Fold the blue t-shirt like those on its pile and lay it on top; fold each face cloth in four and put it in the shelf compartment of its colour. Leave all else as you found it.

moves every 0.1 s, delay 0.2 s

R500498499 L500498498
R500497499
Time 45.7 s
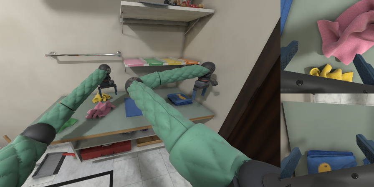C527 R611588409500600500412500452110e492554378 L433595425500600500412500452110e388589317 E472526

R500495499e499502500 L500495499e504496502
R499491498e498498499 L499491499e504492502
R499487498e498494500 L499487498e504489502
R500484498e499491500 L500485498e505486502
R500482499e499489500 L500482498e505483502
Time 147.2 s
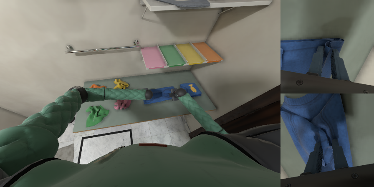C555 R578705388492587549514550414020e641659248 L510707395490579561486438577017e400624331 E491554

R500487479496502500500 L501486485492503500500
R498485481495504501500 L498486490490506502500
R495484483495506502500 L494486494489509503500
R493485485494507502500 L490487496489510504500
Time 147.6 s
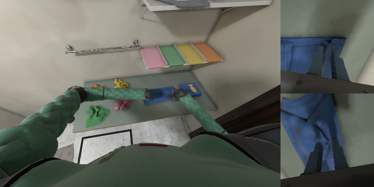C555 R579702383493588546513547413020e642658246 L510704391491582556488443581017e398622331 E491554

R491487488495507502500 L488490497490510504500
R490488491495506502500 L487491497491509503500
R491492494496505502500 L487493497493507502500
R493494496497504501500 L489494498495505502500
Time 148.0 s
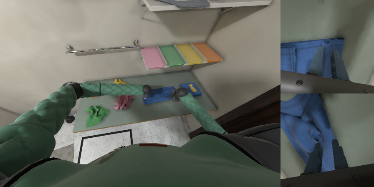C555 R576696376494592540502540408020e640659245 L507699389493590543504457590017e393614334 E491554

R496496497 L493496499
R498497498 L497498499499501500500
hold
hold
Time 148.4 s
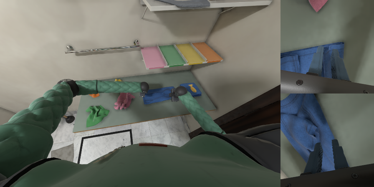C555 R574694375494593536498536407020e639660246 L503697389494592538510463592017e391611334 E491554

hold
Le503512494
Le502525486
L499499499e502534480
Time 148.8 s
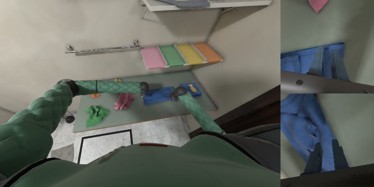C555 R574695375494593536498536407020e638660246 L503698389494593537510463592017e390613333 E491554

Le504535479
Le506534478
Le507533478
Le508533478
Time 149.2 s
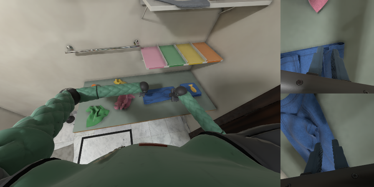C555 R574695375494593536498536407020e639660246 L503698389494593537510464593017e390626325 E491554

Le510532477
Le512530477
Le513530477
Le514529478
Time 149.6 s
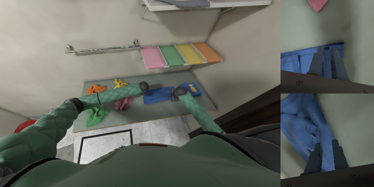C555 R574695375494593536498536407020e638660246 L503698389494593537510464593017e393640315 E491554

Le516528477
Le518527476
Le519526477
Le521525477
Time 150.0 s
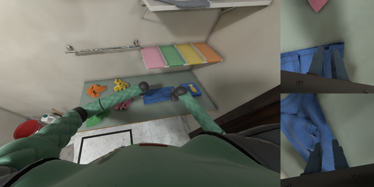C555 R574694375494593536498536407020e638661246 L503698389494593537510464593017e396648307 E491554

Le519521480
hold
L499499499
hold
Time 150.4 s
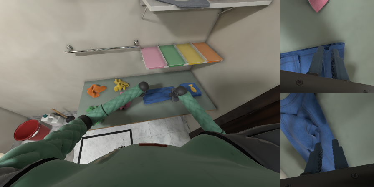C555 R573694375494593536498536407020e638661247 L503698389494593537510464593017e404659297 E491554

hold
hold
R499498499 L499498499
R497498499 L497498498
R494498499 L494498498500499500500 B501498498
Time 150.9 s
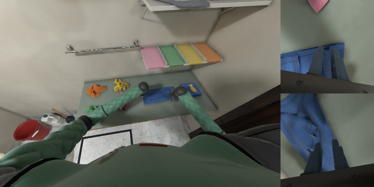C555 R573694375494593536498536407020e638661246 L503698389494593537510463592017e404659296 E491554

R490498499500499500500 L490499497 B501496495
R487499500e490506507 L487499497500499500500 B502494494
R484499500500498500500e488508508 L483499495500498500500 B502492493
R481499499500498500500 L479498494500498500500 B503490491
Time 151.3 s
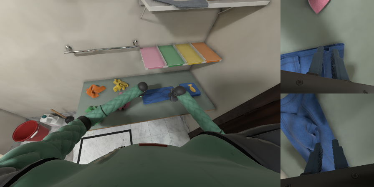C555 R571694376494593536499536407020e637661248 L501698389494593537509463593017e402659295 E491554

R477499498500498500500 L476499493500498500500 B503489489
R474498499500497500500 L474499493500498500500 B504488487
R472498499501497500500 L471499492500497500500 B504487486
R470498498500497500500 L469498492500497500500 B504486485
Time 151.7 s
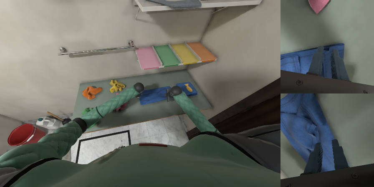C555 R561694375493593536502536407020e632665251 L490698386493593537506463593017e394659291 E491554

R469499498500497500500e481510512 L468498491500497500500 B504485485
R468498498500497500500e479511512 L467499489500497500500 B504484485
R467499497500497500500e479511512 L466499489500497500500 B505484484
R466498497500497500500e480510513 L464499489500496501500 B505484483
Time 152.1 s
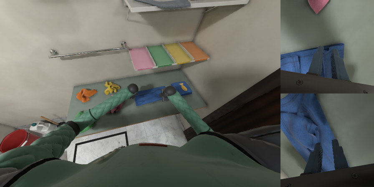C555 R550695375491593536505536407020e627667254 L479698383491593537502463593017e386658285 E491554

R467499496500497500500e480509512 L466499489500496500500 B505484483
R466498496500496500500e479509512 L466499487500497500500 B505483483
R468498496500496500500 L468499487500497500500 B504484484
R468499495500497500500 L468498488500497500500 B504485485
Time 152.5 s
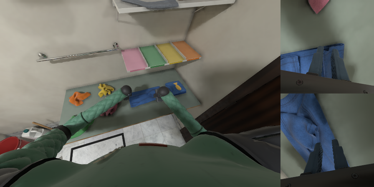C555 R537694374490593535509536407020e619671258 L465698378489593536498463593017e375656278 E491554

R470499494500497500500 L470499488500497500500 B504486486
R472498495 L471499489500497500500 B504486486
R476499496500498500500 L475499490500497500500 B504488487
R478498496500498501500 L479498490 B503489489
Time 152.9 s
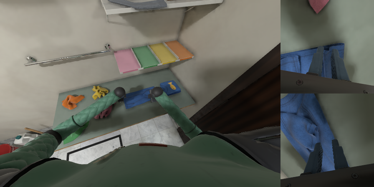C555 R523694372488593535514536408020e611675262 L451698373488593536493463593017e365653270 E491554

R481499496500498501500 L481499491500498500500 B503490491
R484498496501498500500 L484499492 B503492492
R488499497e489503504 L488498494 B502494493
R491499497500499500500e490503503 L491499496500499500500 B501495495
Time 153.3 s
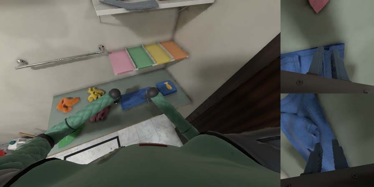C555 R516694371487593535516536408020e607676264 L444698370487593535491463593017e360651265 E491554

R495499497 L494499497
hold
hold
R494499497499504501526 L498499500499503501530
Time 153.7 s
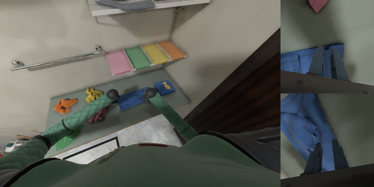C555 R513694370486593535517537409020e605677264 L441698369486593535490463593017e358650263 E491554

R488500495498508502500 L497499501498506501500
R482500492498511504500 L495499502497509501500
R479500491498513504500 L495499502496511502500
R476500490497515505500 L496499502495512502500
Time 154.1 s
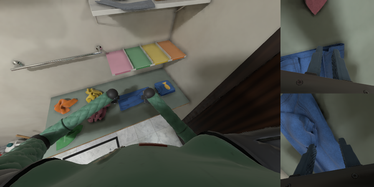C555 R508695369487593534507535407046e599679262 L440698370488593534497466594042e356648264 E491554

R476500490497515505500 L497499502495512502500
R476501490497515505500 L497499503496512502500
R477501490497515504500e459508488 L497500502496512502500
R478501491497515504500 L498499503495512502500
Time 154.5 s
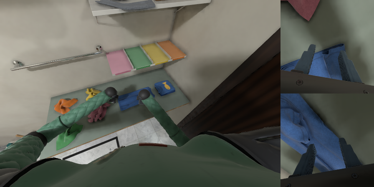C555 R498695365488594532485530406046e584683257 L438698371490595529515472595047e353644267 E491554

R478500492497515505500 L499499503495512503500
R478501492497515505500 L499500503495512503500
R479502493497515504500 L499500503496512502500
R479502492497515504500 L499500502496512502500
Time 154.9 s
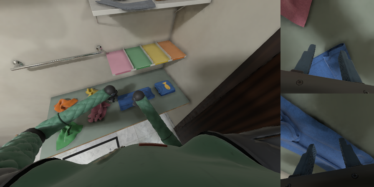C555 R490696362488594531466525410046e573685252 L438699372492597525530479593047e352641271 E491554

R478502491497515505500 L499499502496512502500
R479503491497514504500 L500500502496513502500
R480502493498514502500 L500500503497514501500
R480502494498514501500 L502501504498516500500
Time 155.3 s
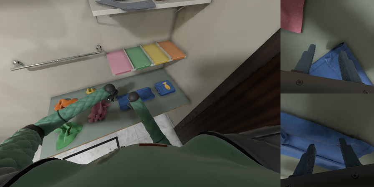C555 R481698359489595529446518418046e558686246 L437699373493598520546485587047e351638274 E491554

R480503494498514501500 L503502505498516500500
R480503494498514501500e476497501 L505502505498516500500
R480503494498513501500e487498510 L506502505499516500500
R481504495498513501500e494499516 L506504505499516500500
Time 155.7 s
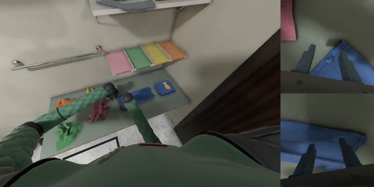C555 R473699356493596527430515430046e546685242 L437700376497598518565488575047e350635277 E491554

R482504496498514501500e494499517 L507504506498515500500
R481504496498514501500e493499518 L508504506498516500500
R481504496498513502500e493499518 L508504505499516500500
R483504497498512502500e495499519 L508504504499514499500
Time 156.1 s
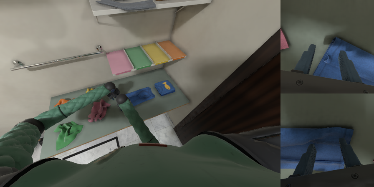C555 R463702354498597525416512447046e542684247 L440703378501599516582490556047e351633282 E491554

R484503497498511501500e496498520 L508503504499513500500
R489503498498509501500e497498517 L507502502499510500500
R492501498499506501500e497498513 L506501501499507500500
R497501498e498499508
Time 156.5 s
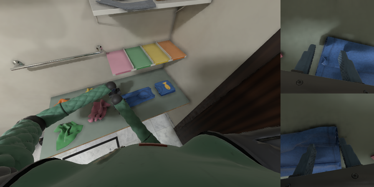C555 R456704353500597523408509461046e541684253 L443705380504599513591491540047e353632285 E491554

R499499499500501500500e497499506 L501499500500501500500
hold
R501498499
hold
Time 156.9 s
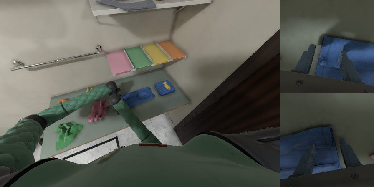C555 R455704353501597523407509464046e541684254 L443705380505599513592491537047e353632286 E491554

hold
L502498499
R503499500 L504498500
R504499500
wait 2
